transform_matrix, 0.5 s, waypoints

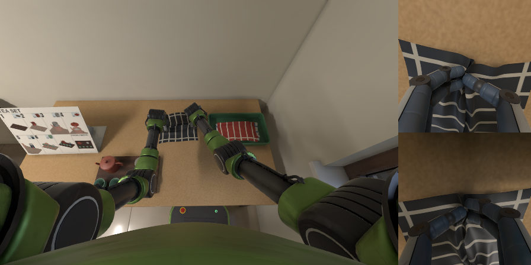R 642 51 775, -5 -1 -100, -99 -11 5, 0, tips 0 -6 139, 12 9 142, -12 10 143. L 611 238 776, -3 -1 -100, 99 16 -3, 0, tips 0 6 139, 12 -9 143, -12 -8 142. Base. Camera 100 3 1655, 48 1 -88, 2 -100 0
right matrix: 0.115 -0.992 -0.050 0.642 -0.993 -0.115 -0.005 0.051 -0.001 0.050 -0.999 0.775; gripper: 0.000; thumb: 0.000 -0.006 0.139; index: 0.012 0.009 0.142; middle: -0.012 0.010 0.143
left matrix: -0.163 0.986 -0.032 0.611 0.987 0.163 -0.005 0.238 0.000 -0.032 -0.999 0.776; gripper: 0.000; thumb: 0.000 0.006 0.139; index: 0.012 -0.009 0.143; middle: -0.012 -0.008 0.142
base: 0.000 0.000 0.000

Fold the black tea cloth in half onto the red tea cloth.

right matrix: 0.115 -0.992 -0.050 0.642 -0.993 -0.115 -0.006 0.051 0.000 0.051 -0.999 0.774; thumb: 0.000 0.011 0.131; index: 0.012 -0.008 0.136; middle: -0.012 -0.007 0.136
left matrix: -0.163 0.986 -0.033 0.611 0.987 0.163 -0.005 0.238 0.000 -0.034 -0.999 0.774; thumb: 0.000 -0.011 0.131; index: 0.012 0.009 0.136; middle: -0.012 0.008 0.136
